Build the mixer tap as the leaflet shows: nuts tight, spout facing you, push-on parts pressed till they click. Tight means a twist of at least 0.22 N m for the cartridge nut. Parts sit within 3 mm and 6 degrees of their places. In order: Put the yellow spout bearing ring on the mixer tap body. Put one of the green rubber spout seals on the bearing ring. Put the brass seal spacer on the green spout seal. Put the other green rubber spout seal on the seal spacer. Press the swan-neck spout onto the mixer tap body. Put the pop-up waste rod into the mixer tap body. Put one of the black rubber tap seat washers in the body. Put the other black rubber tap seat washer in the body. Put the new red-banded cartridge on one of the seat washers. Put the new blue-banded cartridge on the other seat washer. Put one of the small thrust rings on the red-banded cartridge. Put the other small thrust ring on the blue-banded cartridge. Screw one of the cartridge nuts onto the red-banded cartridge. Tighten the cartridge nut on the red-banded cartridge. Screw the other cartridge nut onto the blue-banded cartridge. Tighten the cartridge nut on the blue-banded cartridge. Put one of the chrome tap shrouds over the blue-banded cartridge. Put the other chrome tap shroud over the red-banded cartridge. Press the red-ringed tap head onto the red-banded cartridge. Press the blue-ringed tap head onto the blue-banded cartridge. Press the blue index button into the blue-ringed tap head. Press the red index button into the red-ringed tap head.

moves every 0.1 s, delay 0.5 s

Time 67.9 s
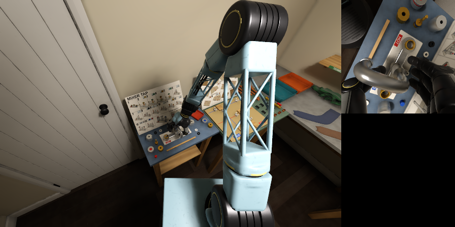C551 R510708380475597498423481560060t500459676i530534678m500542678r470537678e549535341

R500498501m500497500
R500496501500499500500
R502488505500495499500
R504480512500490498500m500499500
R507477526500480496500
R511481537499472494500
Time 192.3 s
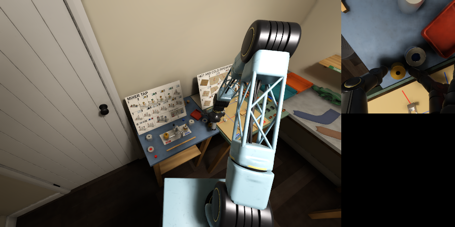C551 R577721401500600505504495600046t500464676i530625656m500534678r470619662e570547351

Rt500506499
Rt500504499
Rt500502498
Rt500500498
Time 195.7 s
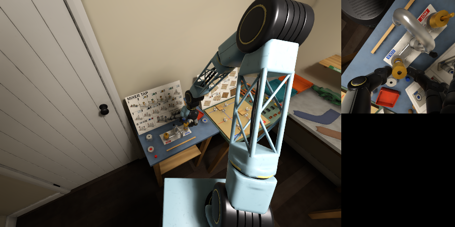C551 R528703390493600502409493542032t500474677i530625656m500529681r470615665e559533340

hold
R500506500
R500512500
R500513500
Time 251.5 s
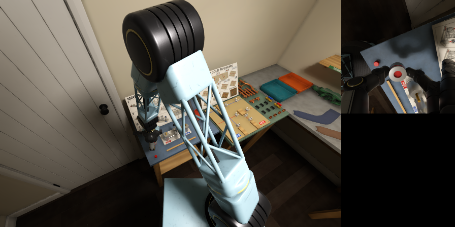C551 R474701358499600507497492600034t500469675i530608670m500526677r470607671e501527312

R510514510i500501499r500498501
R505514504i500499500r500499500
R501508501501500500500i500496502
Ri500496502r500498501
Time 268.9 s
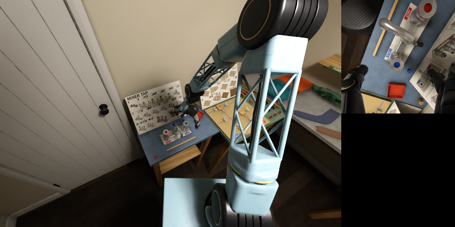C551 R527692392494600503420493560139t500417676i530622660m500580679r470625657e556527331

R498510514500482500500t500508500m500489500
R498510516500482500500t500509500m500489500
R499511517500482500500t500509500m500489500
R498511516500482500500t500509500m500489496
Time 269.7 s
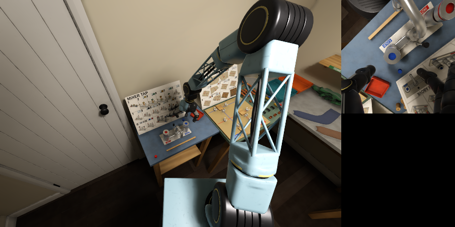C551 R526699402494600500402494517092t500436676i530622660m500551678r470625657e563537343

R499510512501488500500t500510493m500490497
R499510509501489500500t500511488m500494499
R500509507501489500500t500511484m500495499
R500509505500489500500t500510488m500497500
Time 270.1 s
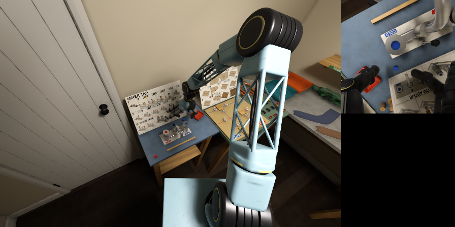C551 R525703408494600499400494495069t500445676i530622660m500537666r470625657e566543349

R500509504500489500500t500509493m500498500
R500510504501489500500t500507498
R500512503501490500500t500506500
R500513502501492500500t500494504m500499500
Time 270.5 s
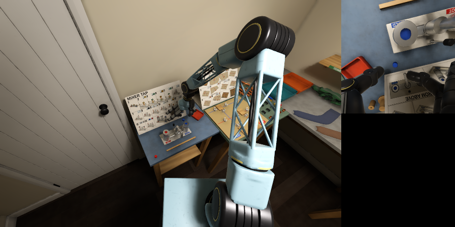C551 R525707413494600498403494477045t500459667i530622660m500527660r470625657e568549353

R501513502501493500500t500503501i500504496
R500513501
R499511501
R499506501500500500500i500503497m500501500
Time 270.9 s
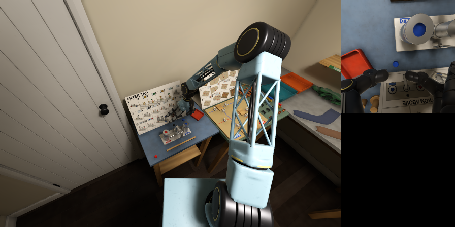C551 R525711414495600497408494461032t500469657i530622660m500525660r470625657e570553356

hold
hold
hold
R499507499i500503497
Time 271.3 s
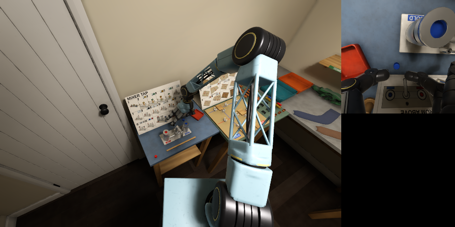C551 R525717415495600497411494454029t500471659i530622660m500524660r470625657e570557359

R499514499
R500516499
R500511499i500503497
hold
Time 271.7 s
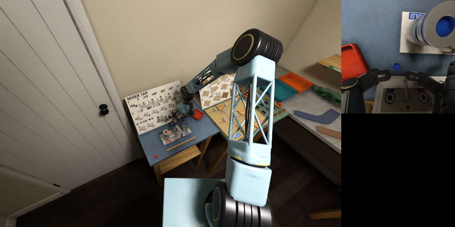C551 R525718415495600497411494454029t500473658i530621660m500525660r470625657e570557359

Ri500503497
R500500500i500503497
Ri500506494
Rt500502500i500507494m500498500
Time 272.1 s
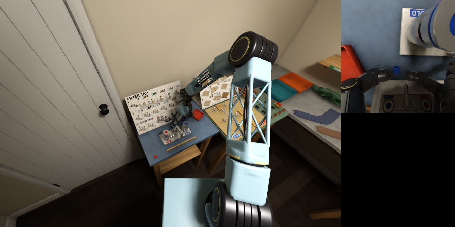C551 R525723415495600497411494454029t500473658i530620662m500525660r470625657e569561362

Rt500505500m500495500
Rm500495500
Rt500504500m500495500
Rt500503500m500495500
Rt500503500m500495500
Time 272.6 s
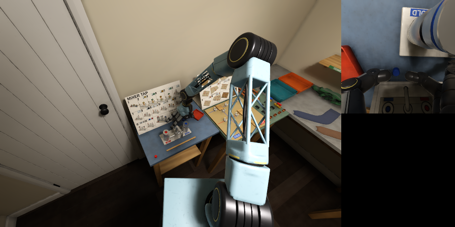C551 R525724415495600497411494454028t500473658i530619662m500525660r470625657e568561362

Rt500504499m500495500
Rt500504499m500495500
Rt500504500m500495500
Rt500499500m500499500
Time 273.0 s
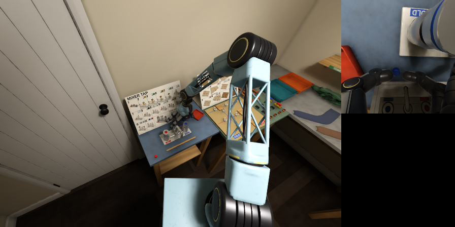C551 R525724415495600497411494454016t500478659i530625657m500518660r470625657e568561362

Rt500504497i500498501m500493496r500497502
Rt500508494i500495504m500486491r500494505
Rt500511493i500492507m500482489r500493506
Rt500511494i500493506m500484491r500492506
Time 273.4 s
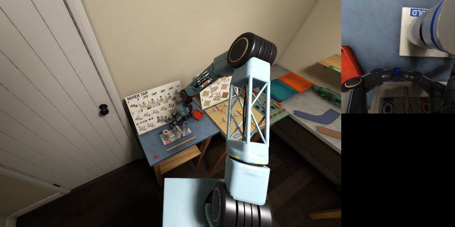C551 R525724415495600497411494454010t500481659i530625657m500514661r470625657e568561362

Rt500509497i500494504m500489496r500492506
Rt500498503i500510491m500505505r500508494
Rt500501503m500502505
Rt500499501m500508503
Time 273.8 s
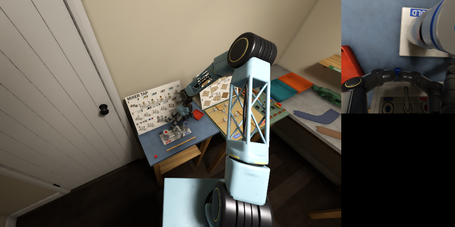C551 R525724415495600497411494454000t500486655i530615665m500504655r470618662e568561362

R500500500t500496501m500509501
R500499500t500491501m500512500r500502498
R501499500t500486501m500513500
R501499500t500485501m500511500
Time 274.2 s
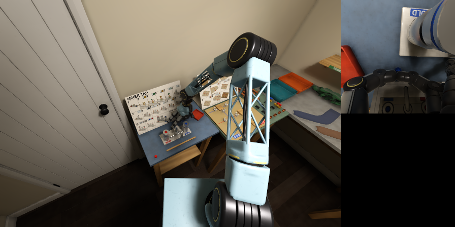C551 R525723415495600498411494454000t500486657i530622659m500507660r470623659e568561362

R501499500t500493500m500506500r500503497
R500498500t500499500
R500493501
R500489501
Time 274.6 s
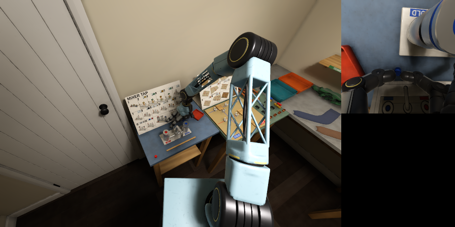C551 R525723415495600497411494454021t500476658i530625657m500521660r470622659e569560362

R500486500
R500486499
R499491500
R499497500
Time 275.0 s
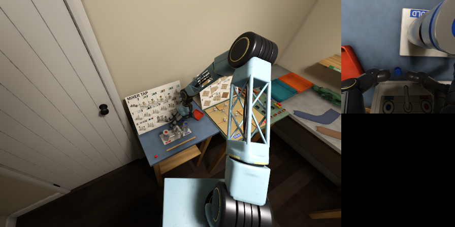C551 R525722415495600497411494454029t500473658i530625657m500525660r470622659e569560361

hold
hold
R500508498
R499517498
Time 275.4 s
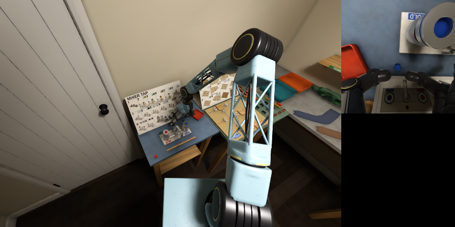C551 R525717415495600498411495454028t500473658i530625657m500525660r470622659e570556359

R499519498
R500513500
R500506500
hold
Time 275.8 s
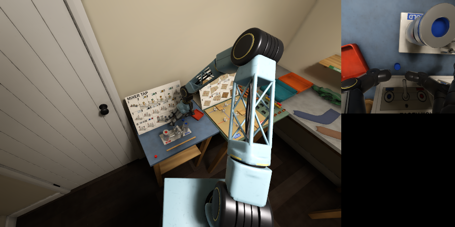C551 R525718415495600498411494454028t500473658i530625657m500525660r470622659e569557359

hold
hold
Rt500503500m500499501r500502498
Rt500506500m500495501
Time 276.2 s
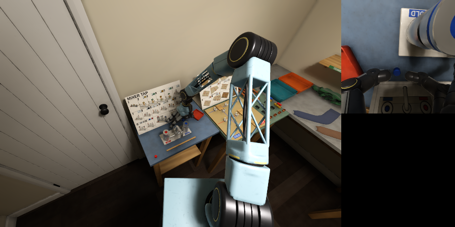C551 R524724414495600497411494454028t500473658i530625657m500525660r470622659e568561362

Rm500495500
Rt500504500m500494500r500503497
Rt500503500m500494500
Rt500503500m500495500
Rt500503500m500495500
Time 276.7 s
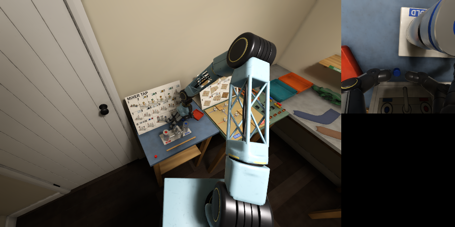C551 R524724414495600497411494454025t500475658i530625657m500524660r470622660e568561362

Rt500504500m500495500
Rt500504500m500495500
Rt500501498i500499501m500496497
Rt500505496i500496504m500489493r500500499
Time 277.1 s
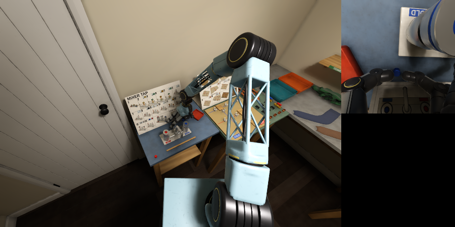C551 R524724414495600497411494454013t500480658i530625657m500516660r470621660e568561362

Rt500510493i500493506m500482488r500497503
Rt500512492i500493506m500482488r500494505
Rt500513492i500492506m500480488r500494505
Ri500492506r500493505
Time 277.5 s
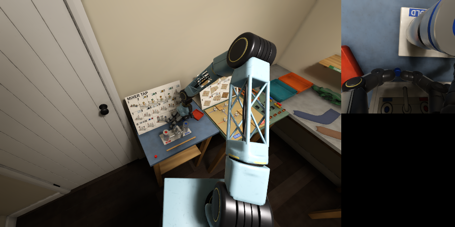C551 R524724414495600497411494454009t500481659i530624657m500514661r470621660e568561362

Ri500492506r500494504
Ri500492505r500495503
R500499500i500492505m500481489r500494504
R500492500500501500500i500492505r500493504
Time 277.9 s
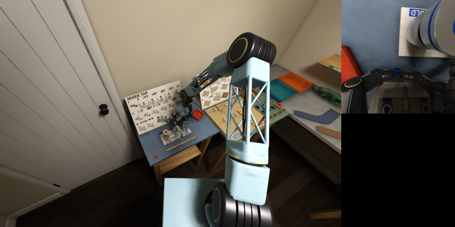C551 R524724414495600497411494454009t500481659i530615665m500514660r470614666e568561362

R500482499500503499500i500492504
R499472494500509499500
R498463488500515498500i500496502r500495502
R498453481499520497500i500496502r500495502e493460470
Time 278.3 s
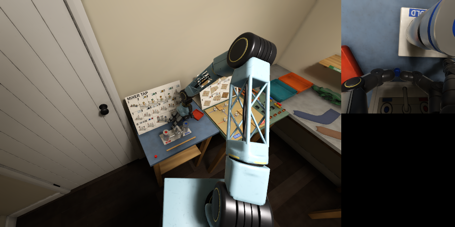C551 R524723414495600497411494454009t500481659i530605671m500513660r470609670e568561362

R499446475499523497500r500495502
R504451466499522496500r500495502
R507461458499519495500
R507481459499515494500
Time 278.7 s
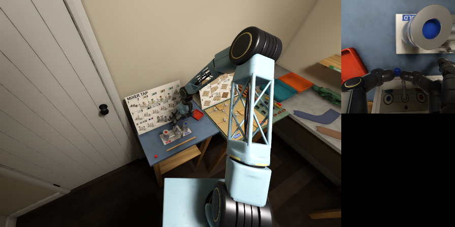C551 R524713412496600498407496465009t500481659i530599675m500513660r470602673e566552356

R506499467499510495500
R503513482499505497500
R501515495499502499500
R500511500
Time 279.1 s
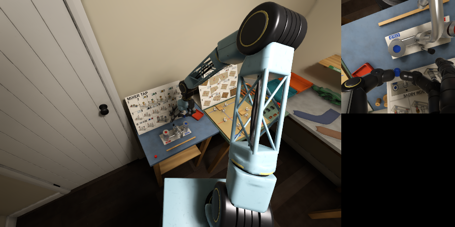C551 R525694399501600499400501495009t500481659i530596676m500513660r470596676e561533339

hold
hold
hold
R501502500501500499500
